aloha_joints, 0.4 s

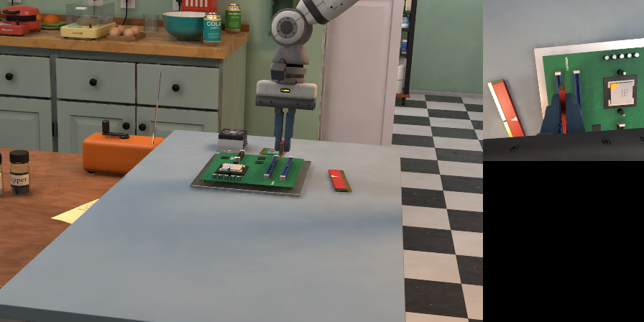R joints -7 28 102 10 51 83, 583 99 77, -1 13 -99, 99 14 1, 6. Torso joints 455. Camera 199 1553 480, 29 -91 -28, -95 -31 3
[-0.131, 0.481, 1.772, 0.173, 0.888, 1.450, 0.05, 0.455]

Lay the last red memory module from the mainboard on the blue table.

[-0.151, 0.612, 1.534, 0.095, 0.884, 1.524, 0.00, 0.455]
